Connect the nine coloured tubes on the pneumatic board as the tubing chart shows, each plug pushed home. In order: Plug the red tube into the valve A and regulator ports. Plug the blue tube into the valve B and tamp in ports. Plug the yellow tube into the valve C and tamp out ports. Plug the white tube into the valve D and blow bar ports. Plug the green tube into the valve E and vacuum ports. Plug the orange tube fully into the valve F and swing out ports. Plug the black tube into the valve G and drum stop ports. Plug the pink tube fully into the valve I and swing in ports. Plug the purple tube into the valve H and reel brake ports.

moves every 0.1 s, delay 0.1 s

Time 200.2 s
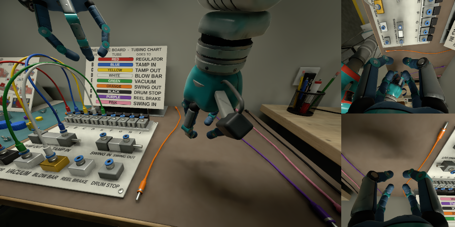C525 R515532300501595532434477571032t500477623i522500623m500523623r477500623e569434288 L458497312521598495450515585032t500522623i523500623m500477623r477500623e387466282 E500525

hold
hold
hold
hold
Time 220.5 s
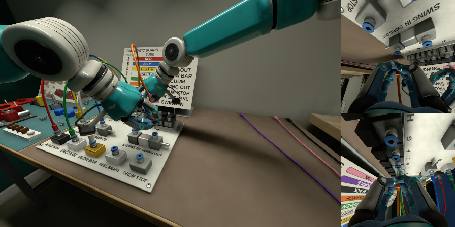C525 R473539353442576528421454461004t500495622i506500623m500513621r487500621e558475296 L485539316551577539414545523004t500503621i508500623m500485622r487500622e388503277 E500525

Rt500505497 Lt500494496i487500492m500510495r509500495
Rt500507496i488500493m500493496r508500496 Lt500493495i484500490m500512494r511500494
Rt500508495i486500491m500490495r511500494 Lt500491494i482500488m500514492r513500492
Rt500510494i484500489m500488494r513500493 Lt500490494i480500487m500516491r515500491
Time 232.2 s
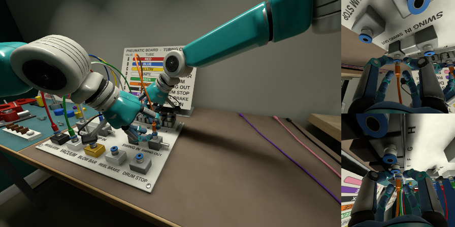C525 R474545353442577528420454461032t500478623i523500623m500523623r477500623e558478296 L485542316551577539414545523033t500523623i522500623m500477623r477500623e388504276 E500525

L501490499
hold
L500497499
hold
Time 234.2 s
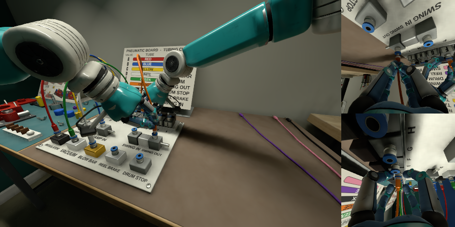C525 R474545353442576528420454461032t500478623i523500623m500523623r477500623e558478296 L485538316551577539414545524002t500505626i507500628m500490626r490500627e388502277 E500525

Lt500487493i481500491m500515490r517500490
Li481500492m500514490
Lr517500492
L500502500
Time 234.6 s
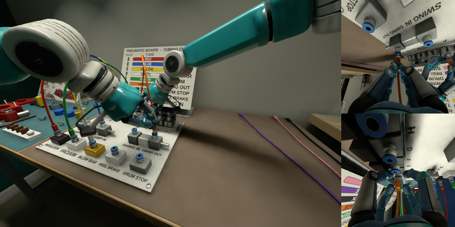C525 R474545353442576528420454461032t500478623i523500623m500523623r477500623e558478296 L485539316551577539414545523000t500502625i507500628m500492626r491500626e388502277 E500525

L500504500
L500507500
L500511499
Rt500500501 L500514499
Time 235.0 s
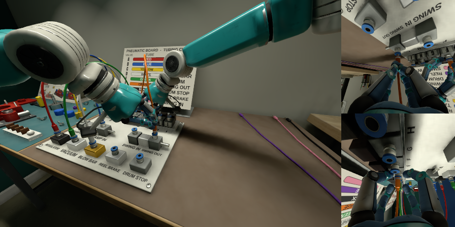C525 R474545353442576528420454460032t500478623i523500623m500523623r477500623e559478297 L485539317551576540414546524000t500502624i507500628m500492625r492500626e388503277 E500525

L500515499
L500514500
L500513500
L500513500
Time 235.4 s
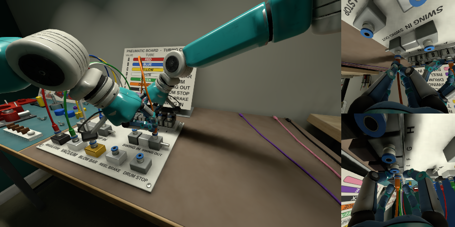C525 R474545353442576529420454460033t500477624i523500623m500523623r477500623e559478297 L485541317552575540415546524000t500501624i507500628m500491625r492500626e388505276 E500525

hold
Rt500500499 L501511500
L501505501
L501501501
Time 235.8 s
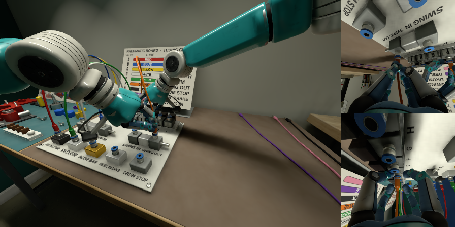C525 R474545353442576529420454460032t500477623i523500623m500523623r477500623e559478297 L485541316552575540415546524000t500501624i507500628m500491625r492500626e388504276 E500525

hold
hold
hold
L501500501t500493496i483500493m500513493r513500493
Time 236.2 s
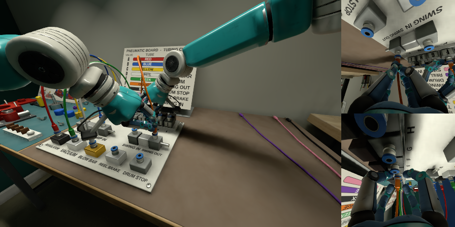C525 R474545353442576528420454460032t500477623i523500623m500523623r477500623e558478297 L485541316551576539414545524000t500501624i507500628m500491625r492500626e388504276 E500525

L501498501t500502498i493500496m500504495r504500495
L501497501t500515501i508500497m500492498r492500497
L500496500t500520499i517500497m500487498r486500497
L500494499t500517500i518500497m500486499r486500498
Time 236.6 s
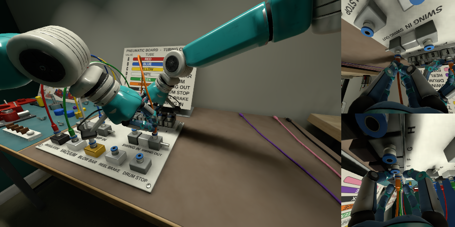C525 R474545353442577528420454461032t500477623i523500623m500523623r477500623e558478296 L485541316551577539414545523007t500508624i509500627m500488623r489500624e388503276 E500525

Lt500510499i511500498m500487500
L499497498i504500498m500494500r495500500
L499498499m500499500
hold
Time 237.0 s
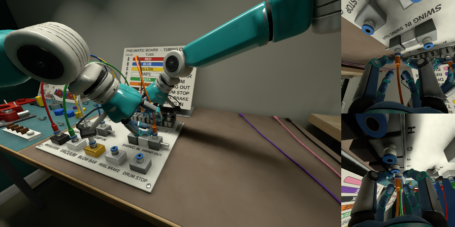C525 R474545353442576528420454461032t500477623i523500623m500523623r477500623e558478296 L485539316551577539414545523033t500522623i522500624m500476623r477500623e388503277 E500525

hold
R502495498 L498495497
R506491496 L495491494
R512486493499501499500 L490484492500501501500
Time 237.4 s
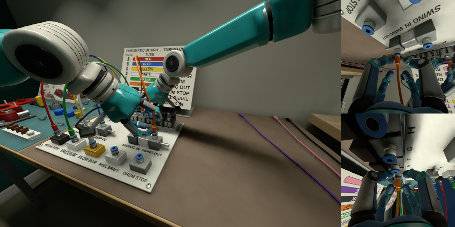C525 R474544352442577528420454461032t500477623i523500623m500523623r477500623e560476296 L484538316551577539414545523032t500523623i522500623m500477623r477500623e387502276 E500525

R517483491498501497500 L487479489499503502500
R522481489495503494500 L484474488499506504500
R525480486493504491500 L482471487498508506500
R529480483492505488500 L483470489498510507500
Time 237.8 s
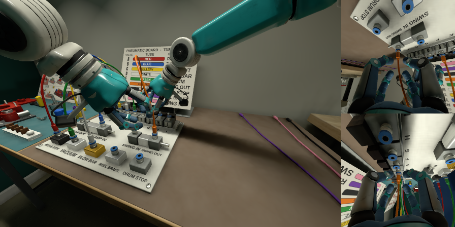C525 R483537348448581526416458466032t500477623i523500623m500523623r477500623e567465297 L478529311550579535414542528032t500523623i522500623m500477623r477500623e381492275 E500525

R533480480490506487500e512466495 L485470492497511508500
R534479478490506487500e512466493 L487473496497512509500
R535479477490505487500e513470492 L488475499497512510500
R537479477490505487500e514474492 L488475499497513510500
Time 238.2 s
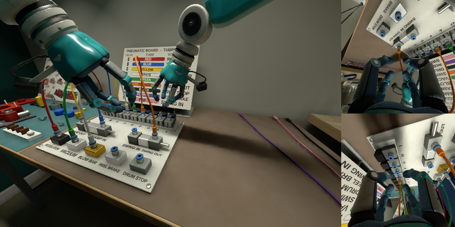C525 R497529340467593518407471478032t500477623i523500623m500523623r477500623e573450294 L472518308544587524415532541032t500523623i522500623m500477623r477500623e379480276 E500525

R537479477490506487500e513475491 L488474499497513509500
R536479477490506487500 L488475499497512509500
R536479477490506486500 L488475499497512509500
R537479477490506486500 L488475499497512509500
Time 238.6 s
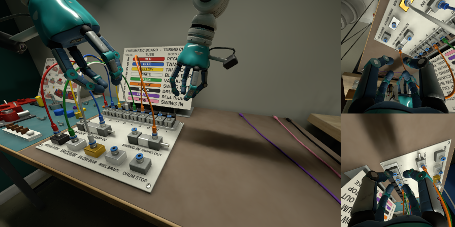C525 R514521330486599506401487490032t500477623i523500623m500523623r477500623e579440290 L466508308535593512420523555032t500523623i522500623m500477623r477500623e381471278 E500525

R537480477490506487500 L489475499497512509500
R535480478490505488500e509483490 L489476499498512509500
R531482481491505489500 L490477499498511508500
R523486485493504491500 L492482499498508506500
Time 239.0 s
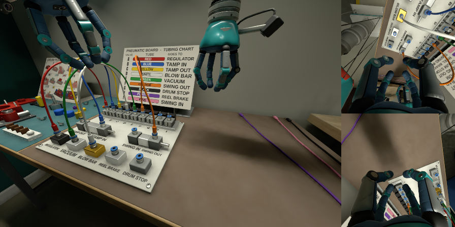C525 R530513321505600492400505499032t500477623i523500623m500523623r477500623e583433286 L461498308524597502429516569032t500523623i522500623m500477623r477500623e384464279 E500525

R516490490495502494500 L495488499499505504500
R508494495498501497500 L497494499499503502500
R502497498 L499497499
R500498499500500499500
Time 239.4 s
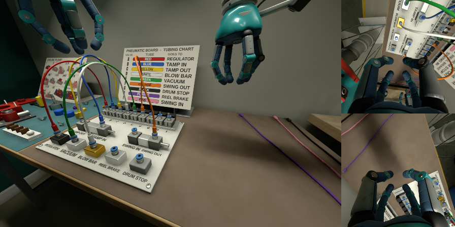C525 R536510317512598487401512502032t500477623i523500623m500523623r477500623e585432285 L459494307519598499433514573032t500523623i522500623m500477623r477500623e385462280 E500525

hold
hold
B498500494
B496500483
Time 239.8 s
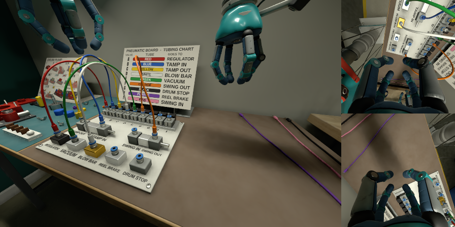C525 R536510317513598486401513502032t500477623i523500623m500523623r477500623e585432284 L459494307519598499433514573032t500523623i522500623m500477623r477500623e385462280 E500525

B493500468
L501498498 B490499456
R501499498 B487498446
R501499499 L501499500 B485497437
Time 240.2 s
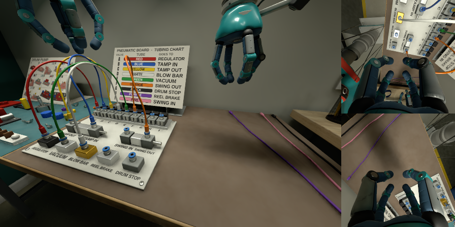C525 R536510317513598487401513502032t500477623i523500623m500523623r477500623e586432283 L459494307519598499433514573032t500523623i522500623m500477623r477500623e386462282 E500525

B483495427
R501498499 B482494417
R500498498500501500500 L500498499 B481492408
R501498499 B481491404
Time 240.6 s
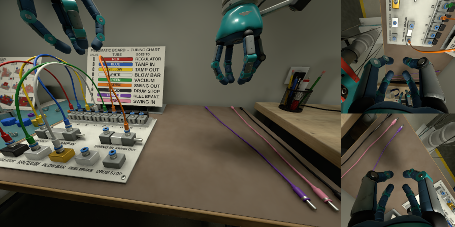C525 R537510317513598487401513502032t500477623i523500623m500523623r477500623e587432282 L459494308519598499433514573032t500523623i522500623m500477623r477500623e387462282 E500525

B481489402
B481487404
B483484409
L500498499 B485482417
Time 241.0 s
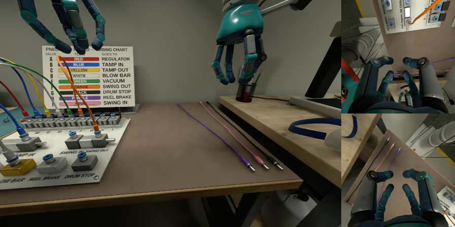C525 R537510317513598486401513502032t500477623i523500623m500523623r477500623e586432282 L459494308519598499433514573032t500523623i522500623m500477623r477500623e387462282 E500525

B488480427
B491478436
R500499500 B495476451
R499499500 B500475466
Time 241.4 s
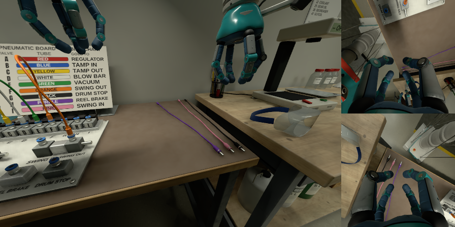C525 R537510317513598486401513502032t500477623i523500623m500523623r477500623e586432283 L459494308519598499433514573032t500523623i522500623m500477623r477500623e386462282 E500525

L499499499 B510473473
B526472472
B542473474
R500501505499499500500 B551475470
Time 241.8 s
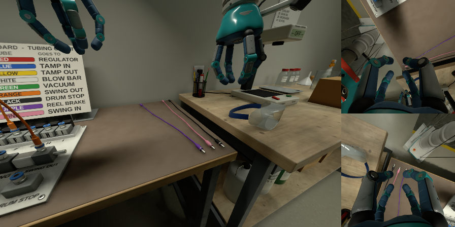C525 R537510317513598487401513503032t500477623i523500623m500523623r477500623e586432287 L459494307519598499433513573032t500523623i522500623m500477623r477500623e386463286 E500525

L498500502500500500500 B555475464
L500498499 B555474467
B548473477
B533472491
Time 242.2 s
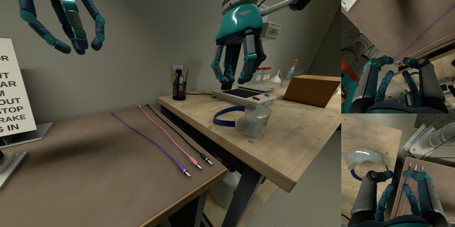C525 R537510317513598486401513502032t500477623i523500623m500523623r477500623e586432285 L459494308519598499433514573032t500523623i522500623m500477623r477500623e386462284 E500525

R498497496 B518471509
hold
L498496493
hold
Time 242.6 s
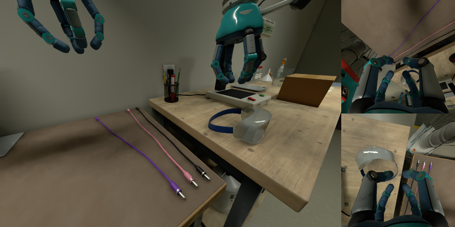C525 R536509317513598486401513501032t500477623i523500623m500523623r477500623e585432285 L459494307519598499433513573032t500523623i522500623m500477623r477500623e385462280 E500525

hold
hold
L500498496
hold
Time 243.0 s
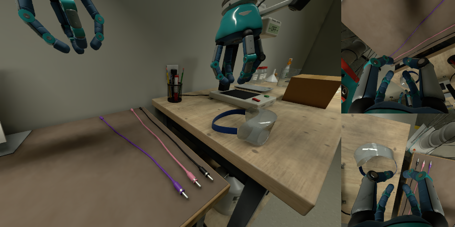C525 R536510317513598486401513502032t500477623i523500623m500523623r477500623e585432284 L459494307519598499433514573032t500523623i522500623m500477623r477500623e385462280 E500525

hold
hold
R497504497498501498500 L499502503501502502500 B500500500
R494509492495502496500 L498506505502504505500
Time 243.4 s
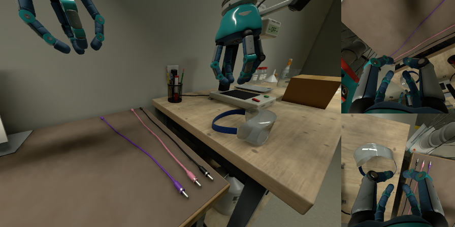C525 R536510317513598486401513502032t500477623i523500623m500523623r477500623e584433285 L459494308518598499433513573032t500523623i522500623m500477623r477500623e386462280 E500525

R491517488492503494500 L498512510502507508500
R488524486489503492500 L496517517503509510500
R485529485487504490500 L495521521503511512500
R484530482487505490500e466527513 L495521520504512513500
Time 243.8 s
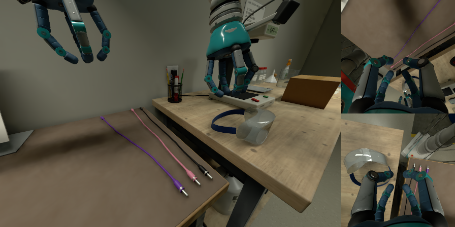C525 R532519312522593472403524503032t500477623i523500623m500523623r477500623e573441291 L457501314506600501441503581032t500523623i522500623m500477623r477500623e391464284 E500525

R485531480487505490500e466530511 L496522519505512513500
R486531481487505489500e467536510 L496523519505512513500
R485531483486505489500e467542508 L496523520504512513500
R485532483486505490500e467543504 L497522520504511512500
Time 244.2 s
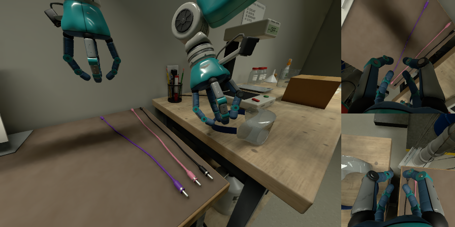C525 R526533303534581452409541504032t500477623i523500623m500523623r477500623e558456295 L455511323487599508458488590032t500523623i522500623m500477623r477500623e398467288 E500525

R487532484488504491500 L497519517504510511500
R489530486490503492500 L497515513503509510500
R492524491493502495500 L498510509502506507500
R495516495497501498500 L499505505502503503500
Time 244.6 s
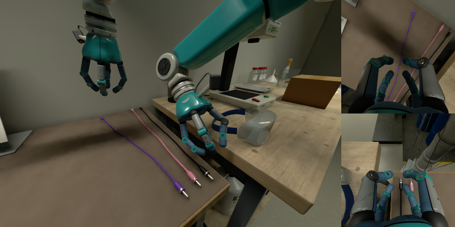C525 R521546297541566437415553501032t500477623i523500623m500523623r477500623e548474294 L453520331473595514474478594032t500523623i522500623m500477623r477500623e403469290 E500525

R498508498499501499500 L500502501501502501500
hold
R500499499
hold
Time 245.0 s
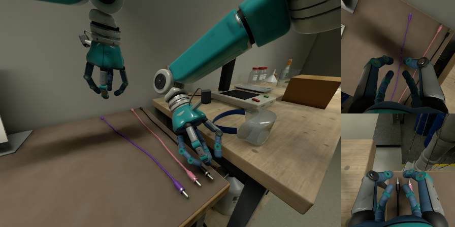C525 R520550297541564435416554501032t500477623i523500623m500523623r477500623e547477294 L453521332471594516477477595032t500523623i522500623m500477623r477500623e403469291 E500525

R500499499501500500500 L500498499
R500501499504500502500
R501503500508500505500
R501506500510501506500
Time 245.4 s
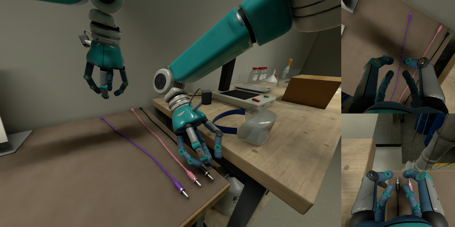C525 R520551296539567437415552503032t500477623i523500623m500523623r477500623e549474294 L453521332472595516477477595032t500523623i522500623m500477623r477500623e403469290 E500525

R500508500511502506500
R500510500508501505500e506493502
R500511499504500503500
R500510499
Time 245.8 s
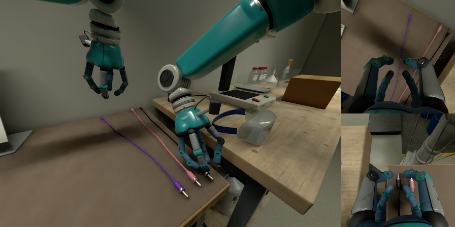C525 R520555297533578446411544510032t500477623i523500623m500523623r477500623e552471295 L453521332471595516477477595032t500523623i522500623m500477623r477500623e403469290 E500525

R501508499
R501504499
hold
hold
